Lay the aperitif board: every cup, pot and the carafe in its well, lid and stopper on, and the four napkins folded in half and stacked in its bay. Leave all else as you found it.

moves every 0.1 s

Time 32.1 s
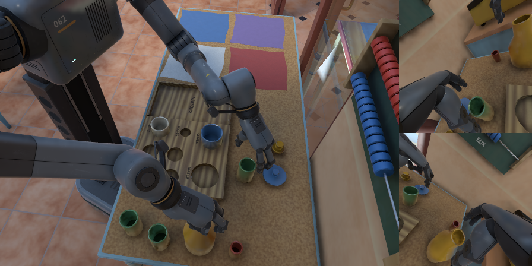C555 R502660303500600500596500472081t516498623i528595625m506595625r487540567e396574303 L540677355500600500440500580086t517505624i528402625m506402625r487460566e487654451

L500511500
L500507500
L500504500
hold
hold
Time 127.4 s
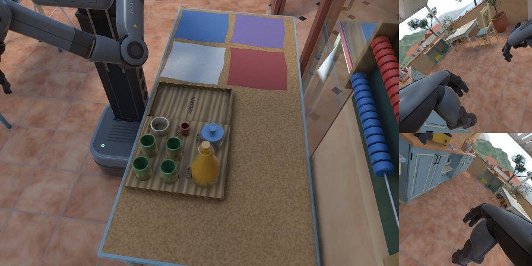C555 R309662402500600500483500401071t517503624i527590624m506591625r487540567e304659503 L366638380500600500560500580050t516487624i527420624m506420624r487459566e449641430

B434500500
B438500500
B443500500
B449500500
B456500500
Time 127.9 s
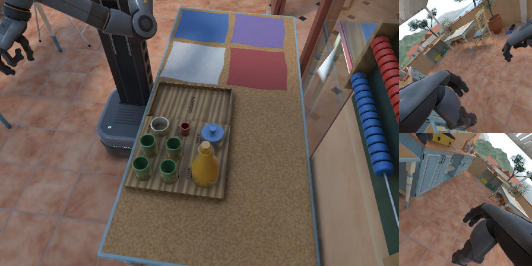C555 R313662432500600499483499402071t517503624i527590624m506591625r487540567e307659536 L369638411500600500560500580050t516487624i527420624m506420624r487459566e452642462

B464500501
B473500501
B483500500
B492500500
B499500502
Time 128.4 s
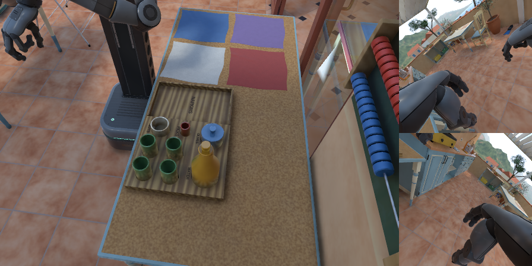C555 R315662448500600499483499401071t517503624i527590624m506591625r487540567e309659548 L372637426500600499560500580050t516487624i527420624m506420624r487459566e454642475

B501500508
B502500516
B502500525
B502500533
L502500500500499500500 B503500540
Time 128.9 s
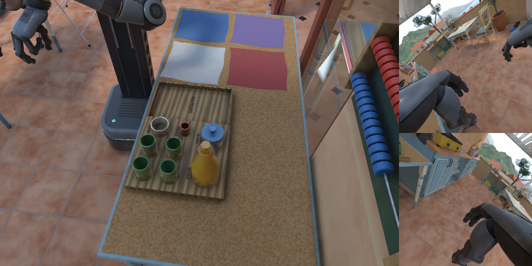C555 R323662440500600500490500400071t517503624i527590624m506591625r487540567e310659541 L381638423500600500554500584050t516487624i527420624m506420624r487459566e460641479

R501500499 B503500548
B504500554
R501500500 B504500560
B504500565
B504500570
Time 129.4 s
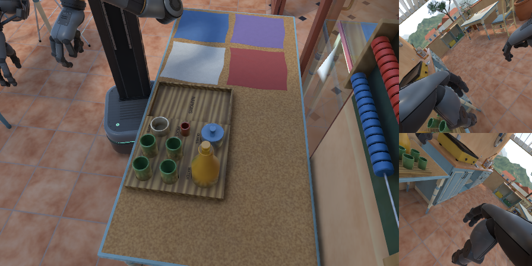C555 R346663426500600500509500400071t517503624i527590624m506591625r487540567e315659520 L406638420500600500537500593050t516487624i527420624m506420624r487459566e475642491

R501500500 L501499501 B505500574
R501500500 B505500578
L501500500 B506500581
B506500583
B505500583
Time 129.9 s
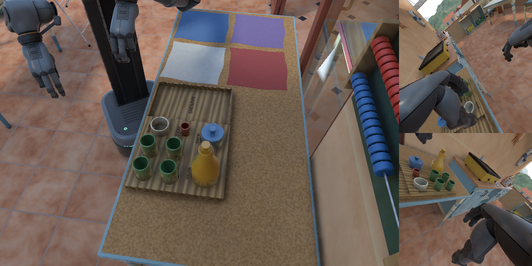C555 R386663413500600500537500407071t517503624i527590624m506591625r487540567e330659494 L445638425500600500508500600050t516487624i527420624m506420624r487459566e491642513

B505500584
R500499501 B506500583
B506500582
B505500579
B505500576
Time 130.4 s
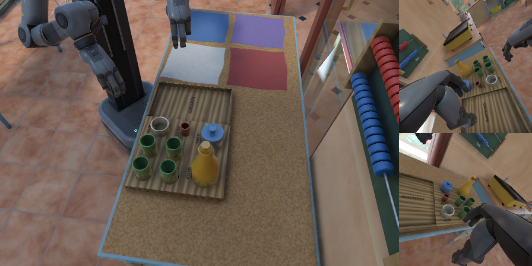C555 R435663413500600500566500425071t517503624i527590624m506591625r487540567e352659472 L487638444500600500475500597050t516487624i527420624m506420624r487459566e500642540

B505500572
B505500568
B504500563
B504500557
R499500500 B503500550
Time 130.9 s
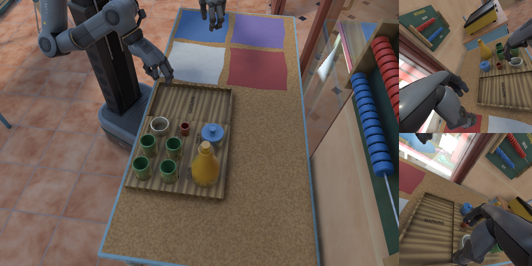C555 R469663424500600500583500444071t517503624i527590624m506591625r487540567e375659460 L512638467500600500451500587050t516487624i527420624m506420624r487459566e501642563

L499500499 B503500543
B503500536
R499500499 B502500529
R499500499 B501500521
L499499500 B501500513
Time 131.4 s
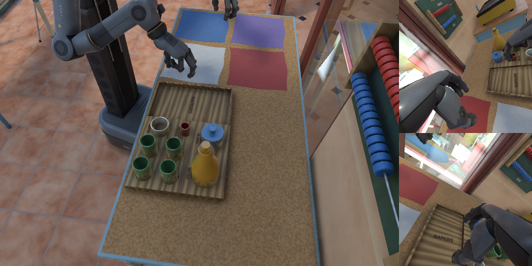C555 R486663433500600500589500455071t517503624i527590624m506591625r487540567e387659457 L523638481500600500440500580050t516487624i527420624m506420624r487459566e499642574

R498499500 L498499499 B502500505
R499500499 B510500500
B524500499
B537500500
B542500501
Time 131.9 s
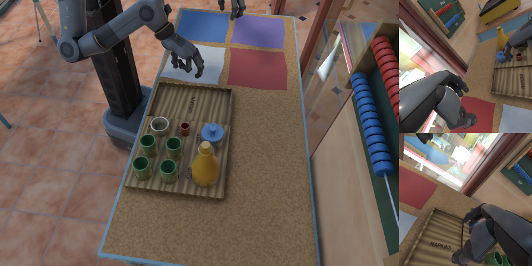C555 R493662430501600500590499455071t517503624i527590624m506591625r487540567e396659453 L530637478501600500440501580050t516487624i527420624m506420624r487459566e508641571

B537500501
B524500501
hold
hold
hold
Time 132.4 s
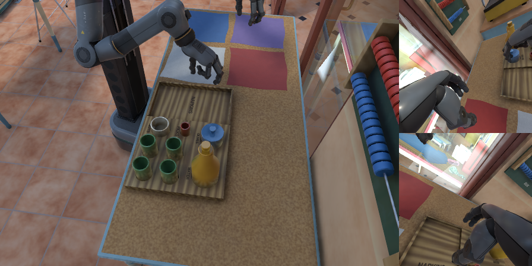C555 R506663425500600500590500456071t517503624i527590624m506591625r487540567e406659449 L543638473500600500440499580050t516487624i527420624m506420624r487459566e518641567

hold
hold
hold
hold
hold
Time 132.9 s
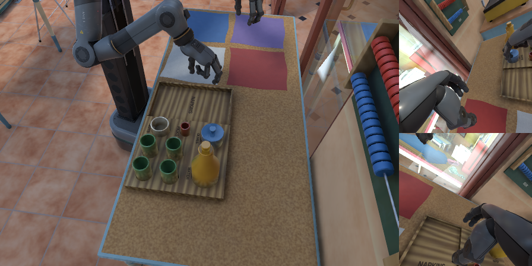C555 R505663425500600500590500456071t517503624i527590624m506591625r487540567e406659449 L542638474500600500440500580050t516487624i527420624m506420624r487459566e518641567

hold
hold
R501501500500499500500t500504500i499494501m500495500 L501502500500501500500
R501501502500497500500t500510500m500490500 L499503501500502500500
R500501504500495500500i500495500m500495500 L496505503500503500500
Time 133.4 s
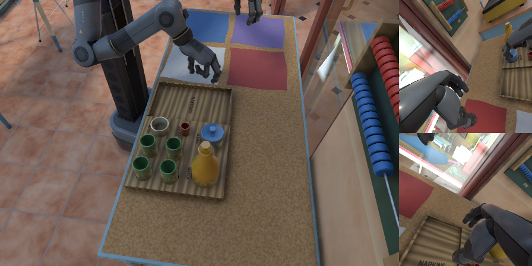C555 R505663426500600500590500457065t517505624i527586625m506588625r487540567e406659449 L542638474500600500441500580050t516487624i527420624m506420624r487459566e517642568

R499501506500493500500t500504500i500497500m500495500 L494507504500504500500
R500502507500491500500t500503500i500497500 L494509505500505500500
R501503508500488500500t500501500i500499500m500497499 L493512505500507500500
R501504510500486500500t501508499i500496499m500495498r500500498 L491514506500508501500
R500505511500484500500t500501500i500499500m500499500r500499500 L490516508500509501500
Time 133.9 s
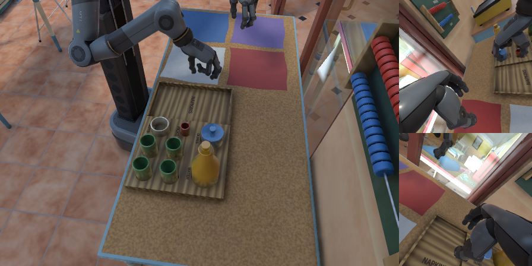C555 R505664430500600500597500476049t517514624i527581625m506579624r487540566e404658448 L538644476500600500450500587050t516487624i527420624m506420624r487459566e515645573

R500505512500483500500r500500501 L489519509500511500500
R501505513500483500500m500502501r500500501 L487520510500512500500
R501505513500483500500 L487521510500512500500
R501505512501483500500 L486521510500512501500
R500505512501483500500 L487521510500512501500
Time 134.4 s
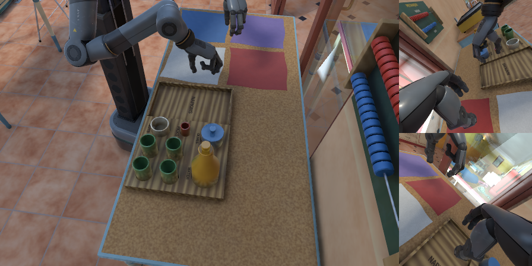C555 R506667437500600500600500508050t517514624i527581625m506580625r487540567e402656445 L531655482500600500470500596050t516487624i527420624m506420624r487459566e511650583

R500504512500483500500 L487521509500513500500
R501504513500483500500 L487522510500513500500
R501505513500483500500 L487522510500512500500
R500505513500483500500 L487521510500512501500
R499505514500483500500 L487521510500512501500
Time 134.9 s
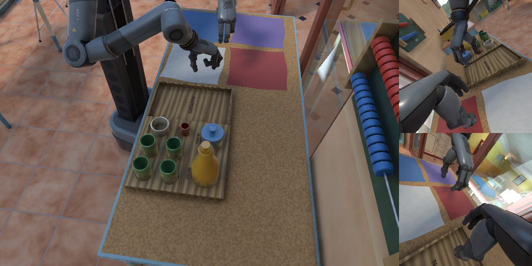C555 R506669443500600499593500537050t517514624i527581625m506580625r487540567e403653441 L525666486501600500491500600050t516487624i527420624m506420624r487459566e507652592

R496506517500483500500 L487522510500512500500
R493508520501483500500e501500500 L487523510500512500500
R489509525501483500500 L488525509500511501500
R486510530500483500500 L490528507500509501500
R481512534500483500500 L492528505500507500500
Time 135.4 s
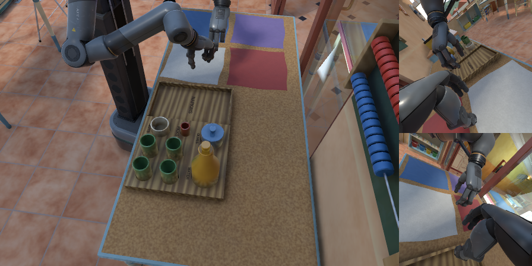C555 R502674456500600500574500568050t517514624i527581625m506580625r487540567e402653440 L517680492500600500515500599050t516487624i527420624m506420624r487459566e503653600

R478513537500484500500 L495526504500505500500
R476513538500484500500 L497523503500503500500
R476513539500484500500 L498521502
R476513539501485501500e489500507 L499518501
R476513538501485501500e491501508 L499515501500501500500
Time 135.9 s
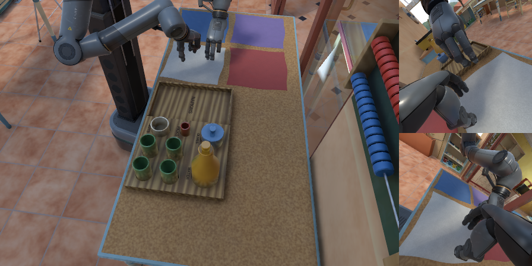C555 R490681475500600499552500585050t517514624i527581625m506580625r487540567e394652443 L516692493500600500520500598050t516487624i527420624m506420624r487459566e500654602

R477513538500485500500e491512526 L500512500
R478513536500485500500e491521549 L500510500
R481514532500487500500e492515540 L500506500
R484516527500489500500e493503516 L500503501
R487519520500492500500 L500502500
